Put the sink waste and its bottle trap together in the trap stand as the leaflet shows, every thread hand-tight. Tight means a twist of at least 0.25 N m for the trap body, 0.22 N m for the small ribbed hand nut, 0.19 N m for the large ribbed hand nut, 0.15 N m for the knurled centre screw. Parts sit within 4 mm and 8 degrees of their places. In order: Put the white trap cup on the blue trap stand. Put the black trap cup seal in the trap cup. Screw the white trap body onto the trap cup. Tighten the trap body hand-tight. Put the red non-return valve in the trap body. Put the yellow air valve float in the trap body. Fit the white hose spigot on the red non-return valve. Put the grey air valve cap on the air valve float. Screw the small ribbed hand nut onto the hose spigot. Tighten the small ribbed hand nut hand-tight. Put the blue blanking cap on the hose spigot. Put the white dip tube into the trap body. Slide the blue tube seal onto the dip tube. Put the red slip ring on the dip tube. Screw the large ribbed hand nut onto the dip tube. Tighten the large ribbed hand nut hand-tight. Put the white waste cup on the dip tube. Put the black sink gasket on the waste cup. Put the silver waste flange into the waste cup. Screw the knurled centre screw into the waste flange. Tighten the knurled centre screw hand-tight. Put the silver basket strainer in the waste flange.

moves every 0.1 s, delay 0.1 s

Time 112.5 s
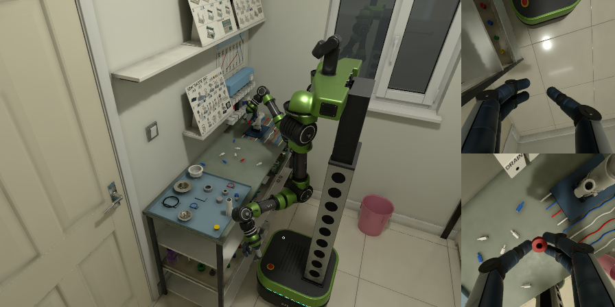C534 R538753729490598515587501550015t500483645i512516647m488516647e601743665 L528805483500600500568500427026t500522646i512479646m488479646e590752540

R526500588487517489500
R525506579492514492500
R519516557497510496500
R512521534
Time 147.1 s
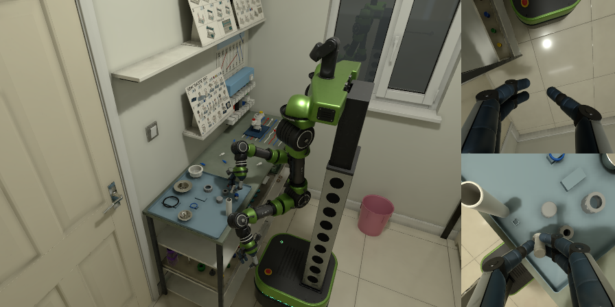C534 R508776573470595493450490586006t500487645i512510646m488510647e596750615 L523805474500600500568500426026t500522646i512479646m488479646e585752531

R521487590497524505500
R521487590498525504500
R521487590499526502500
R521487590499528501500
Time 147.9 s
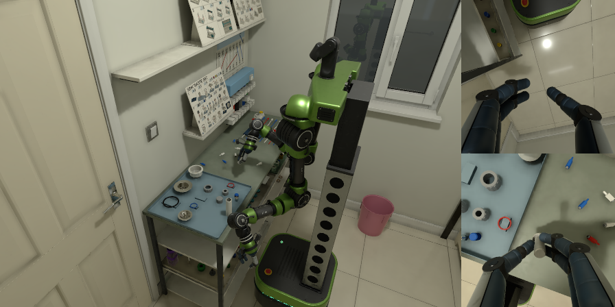C534 R520767632462592507505494600006t500487645i512510646m488510647e616753622 L523805474500600500568500426026t500522646i512479646m488479646e585752531

R521487590499529500500
R520487590499529501500
R520487590499529501500
R520487590499528501500
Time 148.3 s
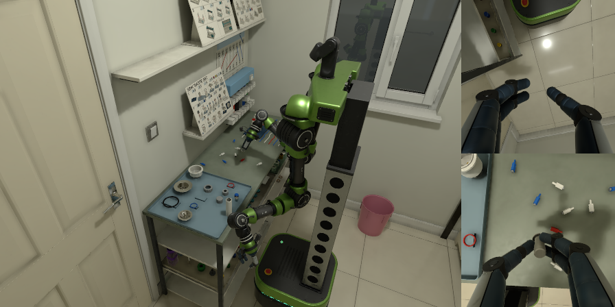C534 R526764657465592515531496595006t500487645i512510646m488510647e614753625 L523805474500600500568500426026t500522646i512479646m488479646e585752531

R520487591499526500500
R520487591500525500500
R520487591499524500500
R520486591499523500500
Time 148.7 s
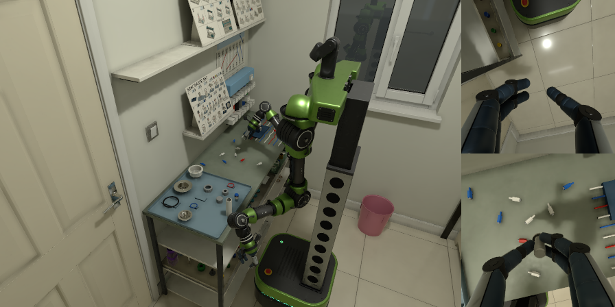C534 R533759688470592524560498580006t500487645i512510646m488510647e609752633 L523805474500600500568500426026t500522646i512479646m488479646e585752531

R520486591498522499500
R520486591496521497500
R520486591494519496500
R519485591491518494500
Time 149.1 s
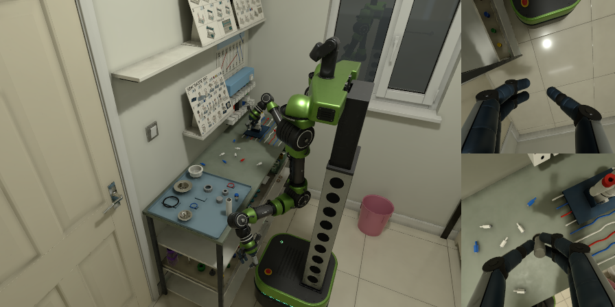C534 R539756716477593528577500564006t500487645i512510646m488510647e603747649 L523805474500600500568500426026t500522646i512479646m488479646e585752531

R519485591487517491500
R518487586483516489500
R517490580480514487500
R514498563483511489500
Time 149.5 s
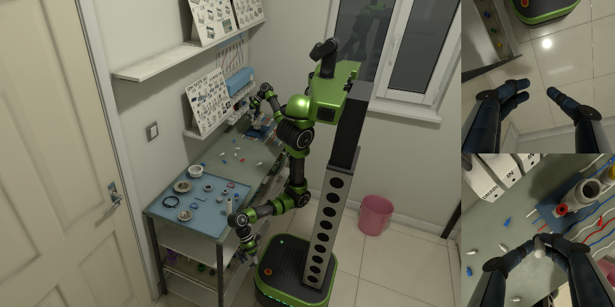C534 R544752745490598518587500548006t500487645i512510646m488510647e597735672 L523805474500600500568500426026t500522646i512479646m488479646e585752531

R510509542488507493500
R506513521
R503510508
R501504502
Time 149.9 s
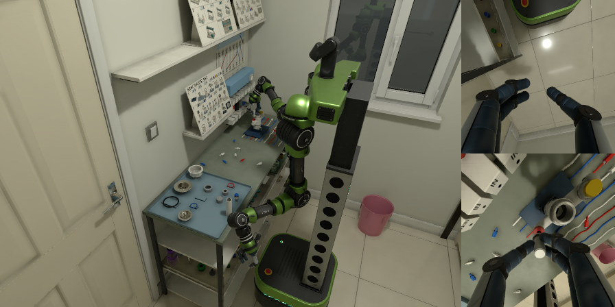C534 R548754761500600502592499540006t500487645i512510646m488510647e594719688 L523805474500600500568500426026t500522646i512479646m488479646e585752531

hold
hold
hold
hold
hold
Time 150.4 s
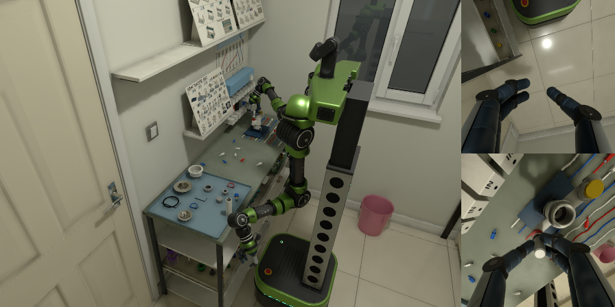C534 R548755762500600502592499540006t500487645i512510646m488510647e594719689 L523805474500600500568500426026t500522646i512479646m488479646e585752531

hold
R500498497
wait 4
R500500499
R500501498501501500500
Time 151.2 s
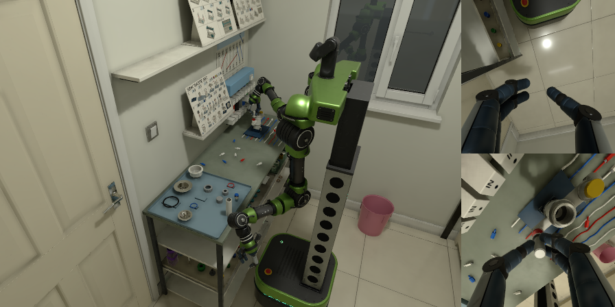C534 R548755761500600502592499540006t500487645i512510646m488510647e594719688 L523805474500600500568500426026t500522646i512479646m488479646e585752531

R499502498502501500500
R499502497503500501500
R499503498
R500504498
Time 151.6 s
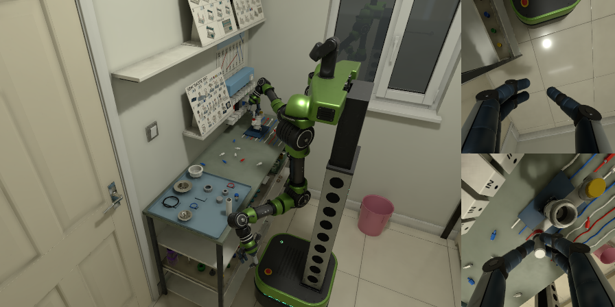C534 R548756761500600504592498539006t500487645i512510646m488510647e594720687 L523805474500600500568500426026t500522646i512479646m488479646e585752531

R500505499
R501506499
R501506499
R501506498
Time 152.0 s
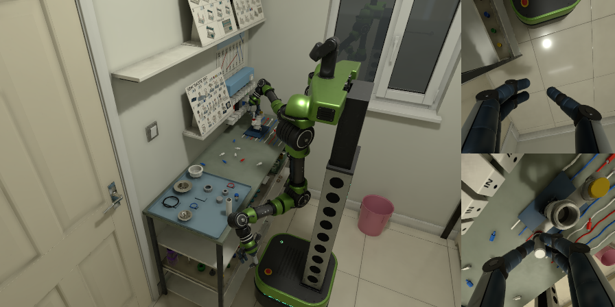C534 R548758761499600505592499539006t500487645i512510646m488510647e595721687 L523805474500600500568500426026t500522646i512479646m488479646e585752531

R500506498
R500506498
R500504499t500507497i500496499m500495498
hold
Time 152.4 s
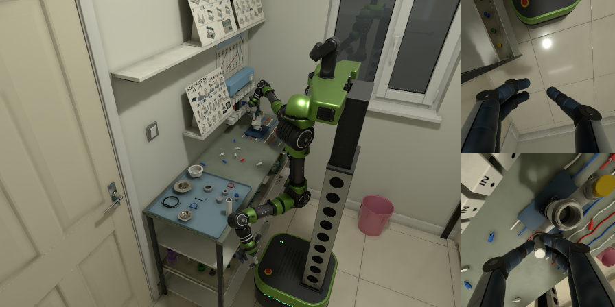C534 R548760761499600505592499539006t500488645i512510646m488510647e595722686 L523805474500600500568500426026t500522646i512479646m488479646e585752531

hold
R501500499
Rt500504499i500497499m500496499
Rt500501500i500499500m500499500
Rt500499500i500501500m500501500
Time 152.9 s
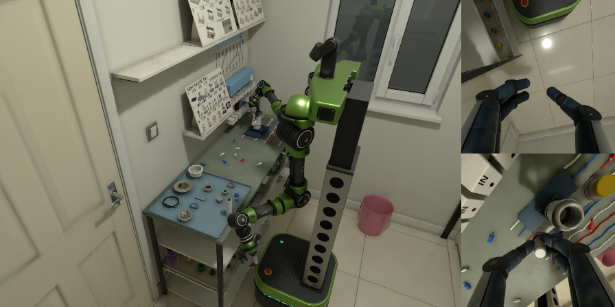C534 R548760761499600505592498539006t500488645i512511647m488510647e595722686 L523805474500600500568500426026t500522646i512479646m488479646e585752531

Rt500498500i500503500m500503500
Rt500497500i500504500m500504500
Rt500497500i500504500
hold
Ri500502500m500503500
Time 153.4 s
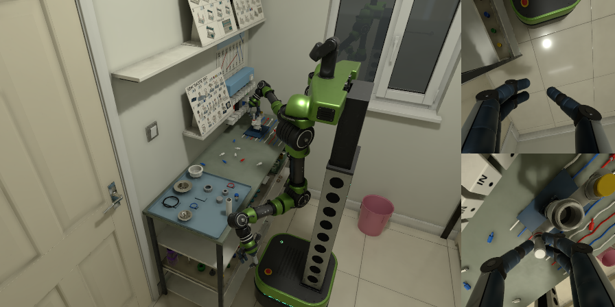C534 R548761761499600505592499539012t500485645i512514647m488514647e595722686 L523805474500600500568500426026t500522646i512479646m488479646e585752531

R500496499m500502500
R500490499
R500482499499501500500
R500470499497501499500t500499500
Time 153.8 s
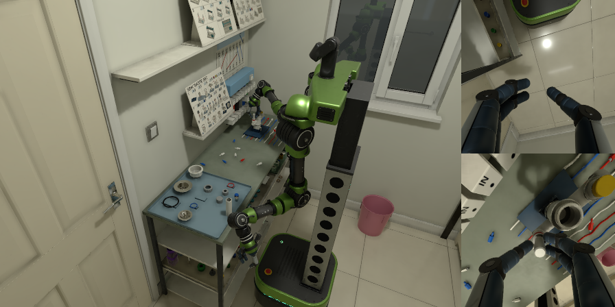C534 R548759761499600505592499539016t500483645i512516647m488516647e595722686 L523805474500600500568500426026t500522646i512479646m488479646e585752531

R501462499496500499500
R501463499496500499500
R501470499497500500500
R501482499
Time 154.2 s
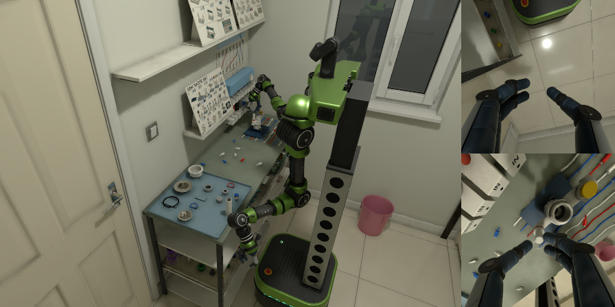C534 R548749761500600501592499539017t500483645i512516647m488516647e594718689 L523805474500600500568500426026t500522646i512479646m488479646e585752531

R500490499499500500500
hold
hold
hold
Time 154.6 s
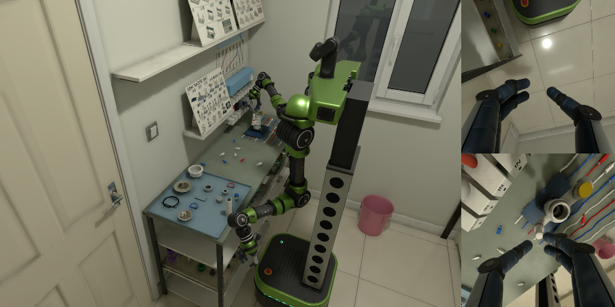C534 R548746761500600500592500539017t500482645i512516647m488516647e593716691 L523805474500600500568500426026t500522646i512479646m488479646e585752531

R498500489502499501500t500494500i500506500m500506500
R494503476505497503500t500486500i500514500m500514500
R488508455512494507500t500486500i500515500m500514500
R483511436518491511500
R479513421518489511500
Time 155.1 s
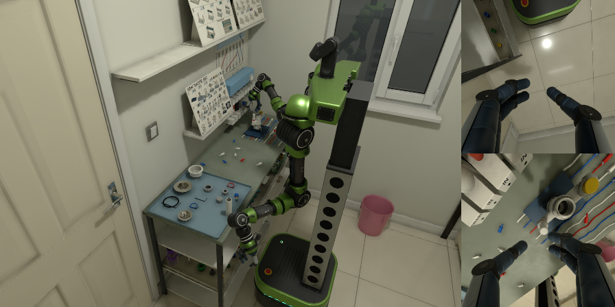C534 R546747756498600505591500541038t500472645i512526647m488526647e594722685 L523805474500600499568499426026t500522646i512479646m488479646e585752531

R477514413513487509500
R476515411507486505500
R475516411503485503500
R474517411500483501500
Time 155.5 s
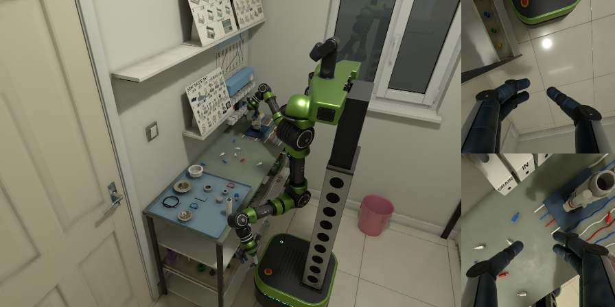C534 R538752731486597520585502553047t500468645i512532647m488531647e597740663 L523805474500600500568500426026t500522646i512479646m488479646e585752531

R474517411499482501500
R474517411499481500500
R474517411499481500500
R474517411499480500500
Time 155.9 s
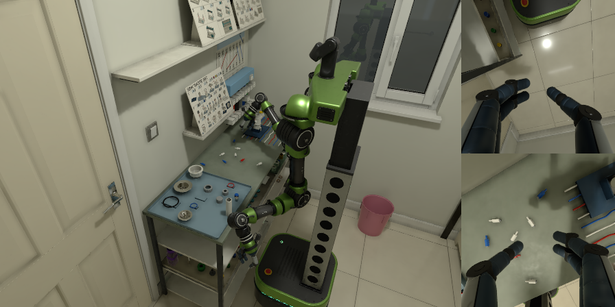C534 R530757703481597518574502568047t500468645i512532647m488531647e599747647 L523805474500600500568499426026t500522646i512479646m488479646e585752531

R474516411499479500500
R474517411499478500500
R474517411499477500500
R474517411498477498500
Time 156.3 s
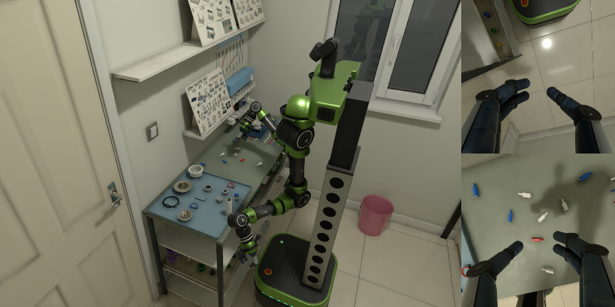C534 R521762675478597513557501582047t500468645i512532647m488531647e602750635 L523805474500600500568500426026t500522646i512479646m488479646e585752531

R474516412497477496500
R473517412497477494500
R473517412497477492500
R472517411497477487500
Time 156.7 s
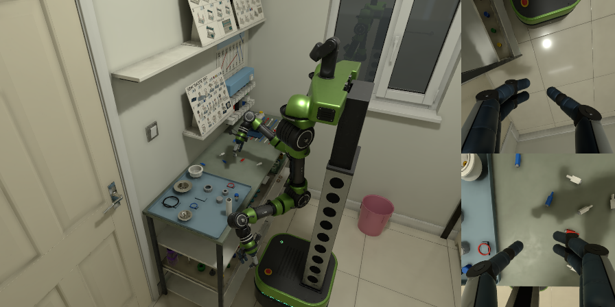C534 R512768648479598507535501594047t500468645i512532647m488531647e601751629 L523805474500600500568500426026t500522646i512479646m488479646e585752531

R471516411497477482500
R471516411498478483500
R472516411499479488500
R473516410500480493500
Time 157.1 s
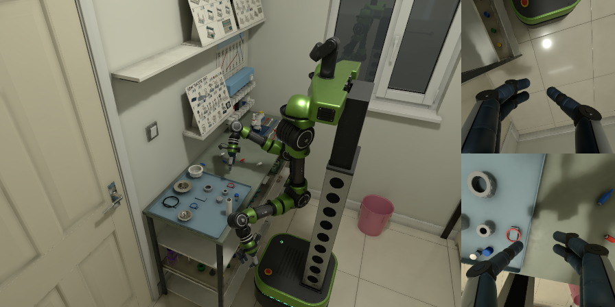C534 R503773620494600501511500599047t500468645i512532647m488531647e588748625 L523805474500600500568499426026t500522646i512479646m488479646e585752531

R474515410500481497500
R474515411499483499500
R475515415499484500500
R479513429499487501500
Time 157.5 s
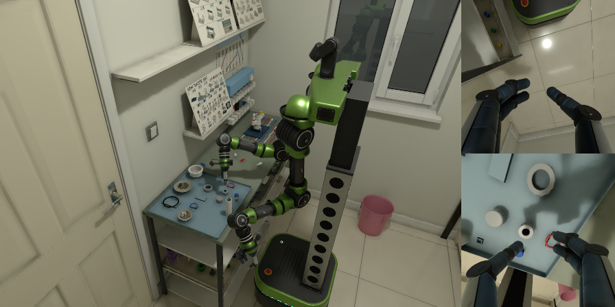C534 R495779592501600501490499600047t500468645i512532647m488531647e576742617 L523805474500600500568500426026t500522646i512479646m488479646e585752531

R485509446499490501500
R491505467
hold
hold
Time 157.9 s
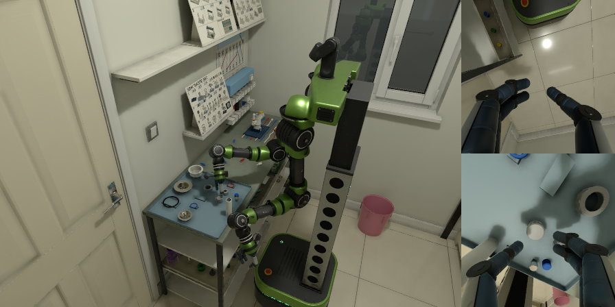C534 R489782573501600501478500598047t500468645i512532647m488531647e568737609 L523805474500600500568500426026t500522646i512479646m488479646e585752531

hold
hold
hold
hold
R501499501
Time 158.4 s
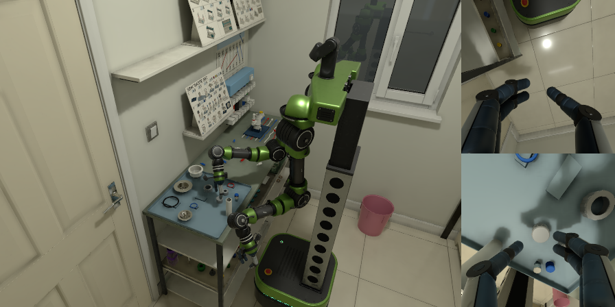C534 R488783571500600500477500597047t500468645i512532647m488531647e568736608 L523805474500600500568500426026t500522646i512479646m488479646e585752531

R501500502
hold
R501500502
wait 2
R501506501502500501500
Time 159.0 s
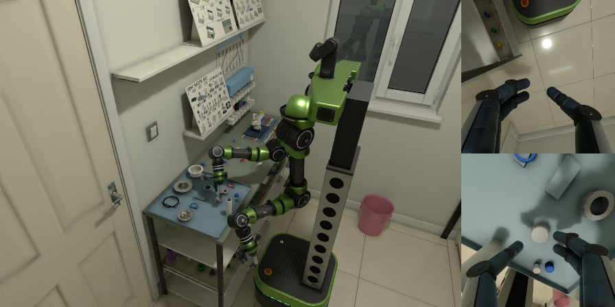C534 R488783571500600500477500597047t500468645i512532647m488531647e568736608 L523805474500600500568500426026t500522646i512479646m488479646e585752531

R502513501503500501500
R502521501
R502524501
R501524501
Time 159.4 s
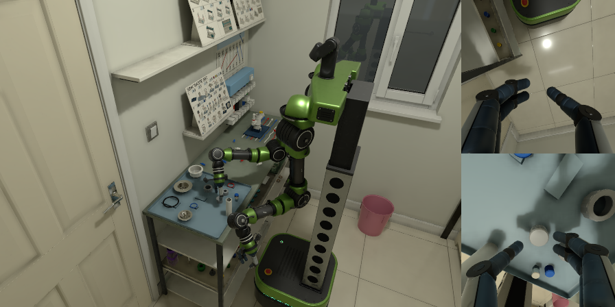C534 R488787572500600502477498597047t500468645i512532647m488531647e568737608 L523805474500600500568500426026t500522646i512479646m488479646e585752531

R501522501
R501515501
hold
hold
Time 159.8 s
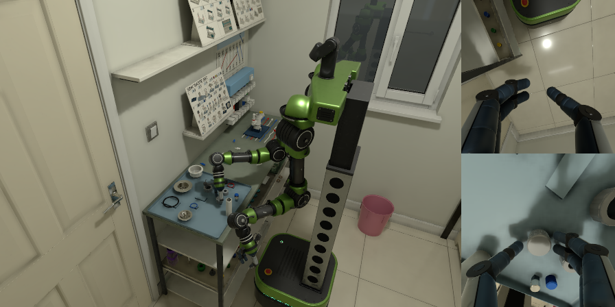C534 R488794572500600503477497597047t500468645i512532647m488531647e568737608 L523805474500600500568500426026t500522646i512479646m488479646e585752531

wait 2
Rt500504500i500495499m500495499
Rt500505500m500494499
Ri500495500
Rt500505500i500495500m500495500
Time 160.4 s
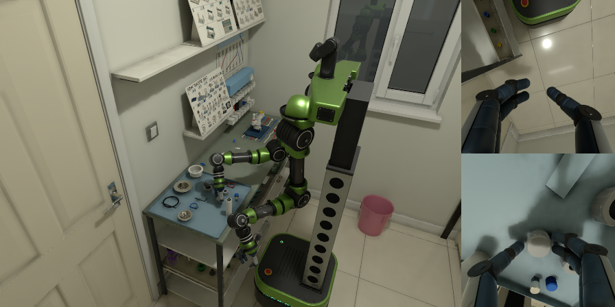C534 R488794572500600503477497597041t500470645i512529646m488528646e568737608 L523805474500600500568500426026t500522646i512479646m488479646e585752531

Rt500505500i500496500m500496500
Rt500505500i500495500m500496500
Rt500502500i500495500m500496500
Rt500504499i500498500m500498500
Rt500512496i500492498m500492498
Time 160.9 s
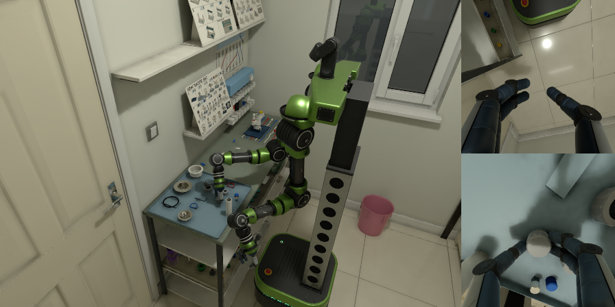C534 R488794572499600503477497597032t500475646i512524647m488523647e568737608 L523805474500600500568500426026t500522646i512479646m488479646e585752531

Rt500520492i500486495m500486495
Rt500521491i500484494m500484494
Rt500520492i500483494m500483494
hold
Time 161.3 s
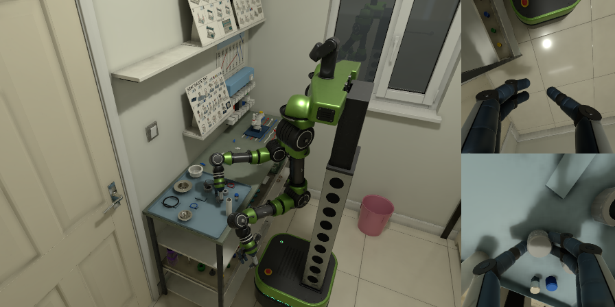C534 R488794572499600503477497597028t500478644i512523647m488523646e568737608 L523805474500600500568500426026t500522646i512479646m488479646e585752531

Rt500519493
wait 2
R501490500
R502478502
R505460512500503500500
R510447526500506500500
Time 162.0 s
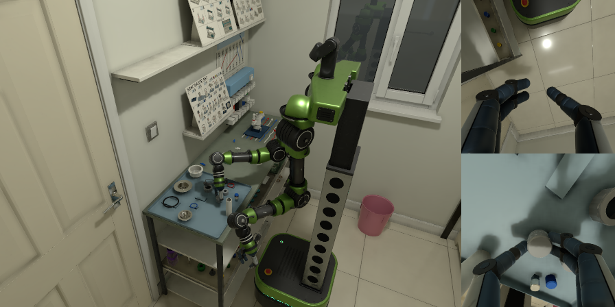C534 R488792572499600503477497597028t500478644i512523646m488523646e569737608 L523805474500600500568500426026t500522646i512479646m488479646e585752531

R517449547500511500500
R524459565500516500500
R529471578500520499500
R531478584500522499500
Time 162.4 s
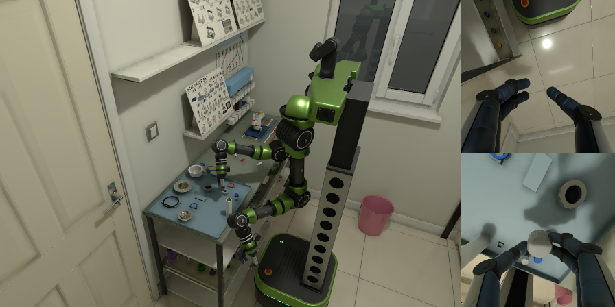C534 R492777583499600502487498599028t500478644i512523646m488523646e573740613 L523805474500600500568500426026t500522646i512479646m488479646e585752531

R531481585500524499500
R531482585500525499500
R531482585500526499500
R531481586500527500500
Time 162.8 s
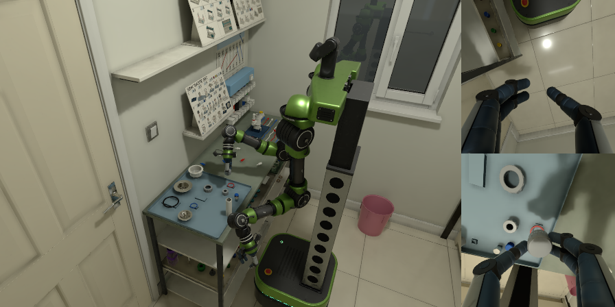C534 R501770610500600502512498599028t500478644i512523646m488523646e583746622 L523805474500600500568500426026t500522646i512479646m488479646e585752531

R532482586500528503500
R532482586501528507500
R533482586502529510500
R533482585503529511500
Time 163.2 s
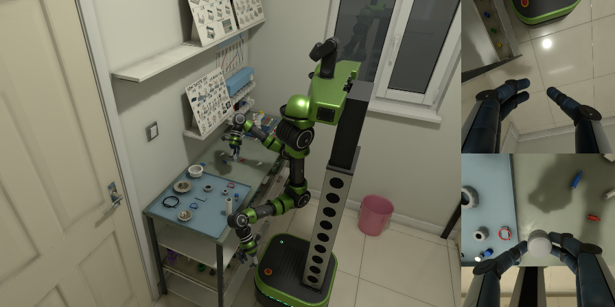C534 R510765636498600501540500592028t500478644i512523646m488523646e592749629 L523805474500600500568500426026t500522646i512479646m488479646e585752531

R532481585503529509500
R531482585503529505500
R530482586502529502500
R530482586501529500500
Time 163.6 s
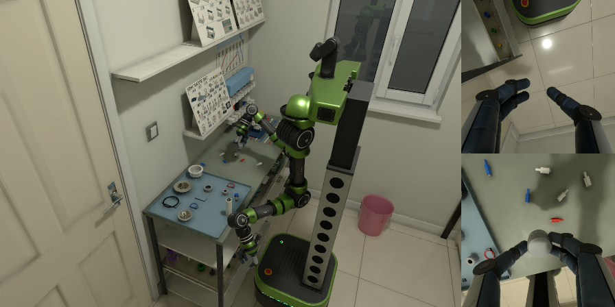C534 R520759663488599505566504575028t500478644i512523646m488523646e600750634 L523805474500600500568500426026t500522646i512479646m488479646e585752531

R530481587500529499500t500518494i500482494m500482494
R531481587499528497500
R530481587495527493500
R530481587492526489500
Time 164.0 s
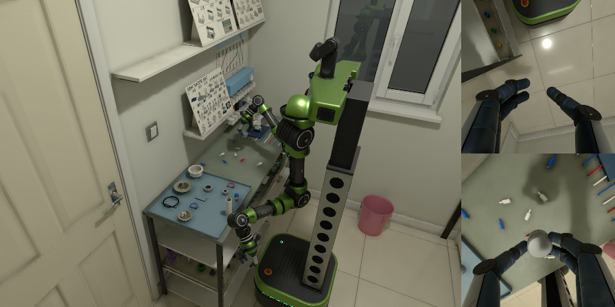C534 R529753690491599508586503551028t500478644i512523646m488522646e598748643 L523805474500600500568500426026t500522646i512479646m488479646e585752531

R529481587491525489500
R530481586494524492500
R531481586497523495500
R531480585499522497500
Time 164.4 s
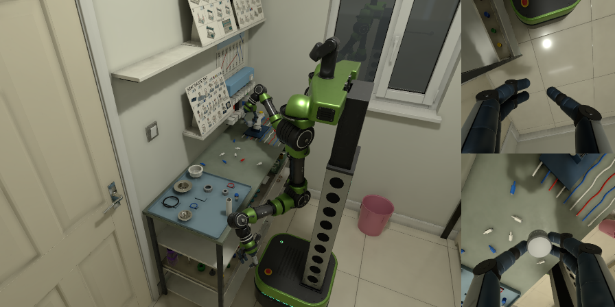C534 R538748717503600500597497526028t500477645i512523646m488522646e593739661 L523805474500600500568500426026t500522646i512479646m488479646e585752531

R531480585501521498500
R531480585501520499500
R531481585502519499500
R530481585502518499500
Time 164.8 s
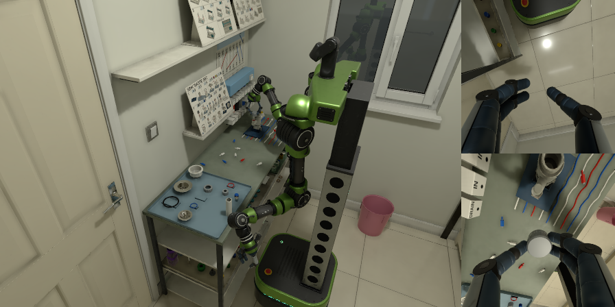C534 R548742744505600497600495503028t500477645i512523646m488522646e594729678 L523805474500600500568500426026t500522646i512479646m488479646e585752531

R530481585502518499500
R530484583502517499500
R528497577502515499500
R525514568502512499500
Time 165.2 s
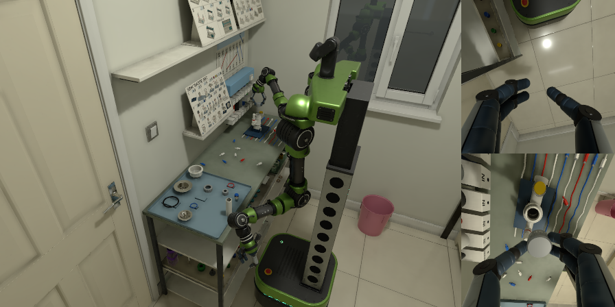C534 R557737770506600496598493483028t500477645i512523646m488522646e596713694 L523805474500600500568500426026t500522646i512479646m488479646e585752531

R518535548502509499500
R511548529
R506550513
R502542505
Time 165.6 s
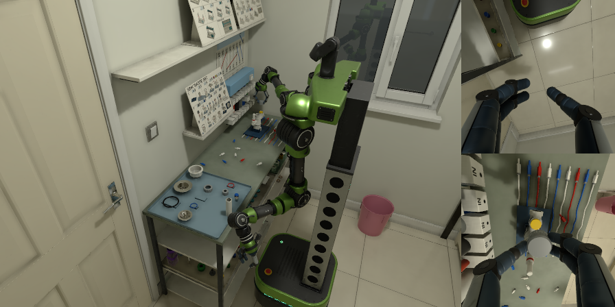C534 R564745788507600496596492472028t500477645i512523646m488522646e599699703 L523805474500600500568500426026t500522646i512479646m488479646e585752531

R501527501
R500514499
hold
hold
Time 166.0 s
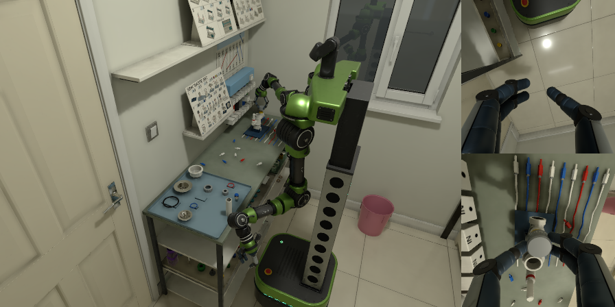C534 R565755790507600497596492471028t500477645i512523646m488522646e599699703 L523805474500600500568500426026t500522646i512479646m488479646e585752531

hold
hold
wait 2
R500498497
hold
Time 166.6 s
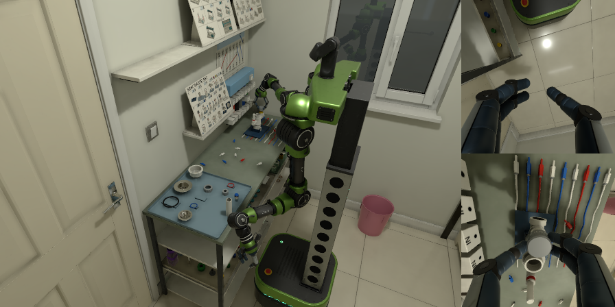C534 R564756790507600497596493471028t500477645i512523646m488522646e599700703 L523805474500600500568500426026t500522646i512479646m488479646e585752531

R500498497
hold
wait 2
R501500498
R500501497501501501500
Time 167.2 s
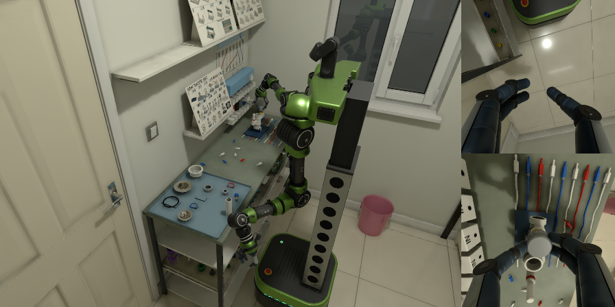C534 R564756790507600497596493471028t500477645i512523646m488522646e599701702 L523805474500600500568500426026t500522646i512479646m488479646e585752531

R500502497
R500503497502501502500
R501504498
R501504498
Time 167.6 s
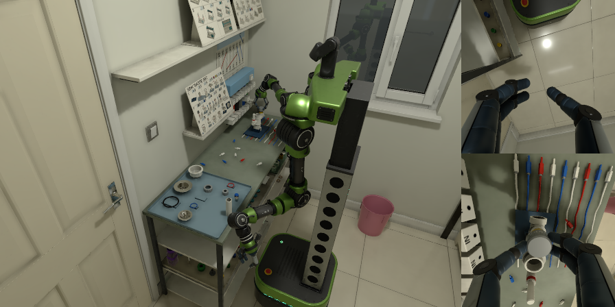C534 R564757789506600498595494471028t500477645i512523646m488522646e599703701 L523805474500600500568500426026t500522646i512479646m488479646e585752531

R501505498
R500506498
R500506498
R500505498
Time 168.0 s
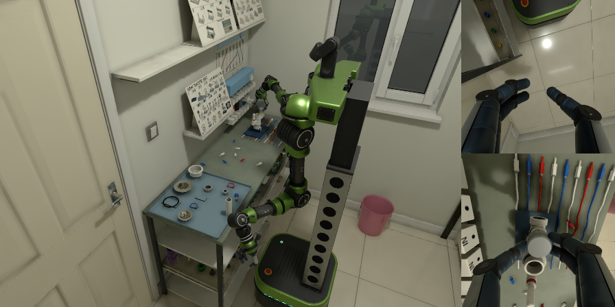C534 R564759789505600499595495470028t500477645i512523646m488522646e600704701 L523805474500600500568500426026t500522646i512479646m488479646e585752531

R500505499
R501505499
R501505499
R501505498
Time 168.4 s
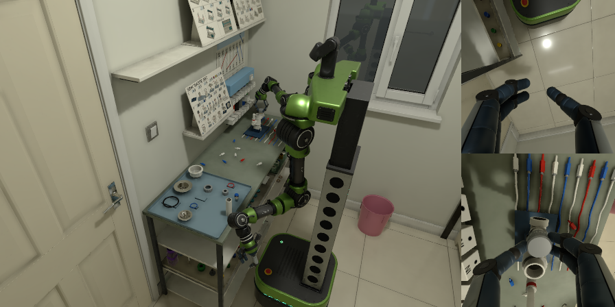C534 R564761789505600499595495470028t500477645i512523646m488522646e600704701 L523805474500600500568500426026t500522646i512479646m488479646e585752531

R500505498
R500505498
R500505499
R501505499
